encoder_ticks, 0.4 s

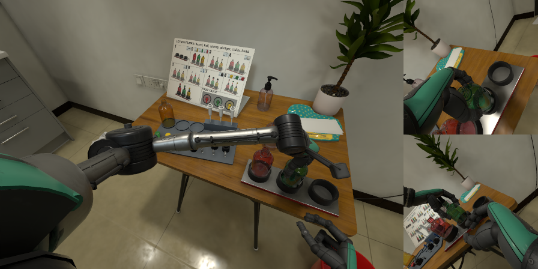R joints -23 43 -29 120 82 25 25, 376 -100 818, 53 84 -14, 84 -54 0, 15, tips 15 32 124, 23 61 125, 6 62 125, -10 40 66, -22 39 60. L joints 62 22 -71 98 34 -70 42, 511 -52 849, 1 1 -100, -88 48 0, 54, tips 15 -8 124, 24 -78 125, 6 -76 125, -10 -42 57, -22 -42 51. Torso joints 248. Base. Head 27 39. Camera 128 39 1303, 61 35 -71, 45 -89 -5
1785,2533,1719,3411,2977,2329,2330,15,15,32,124,23,61,125,6,62,125,-10,40,66,-22,39,60,2751,2295,1243,3161,2430,1250,2528,54,15,-8,124,24,-78,125,6,-76,125,-10,-42,57,-22,-42,51,248,0,0,2048,2354,2491

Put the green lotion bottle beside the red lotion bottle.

1785,2533,1719,3411,2977,2329,2331,15,15,31,124,23,61,125,6,62,125,-10,41,66,-21,39,60,2750,2295,1243,3160,2430,1251,2528,52,15,-7,124,24,-79,125,6,-77,125,-10,-41,56,-21,-41,52,248,0,0,2048,2354,2491
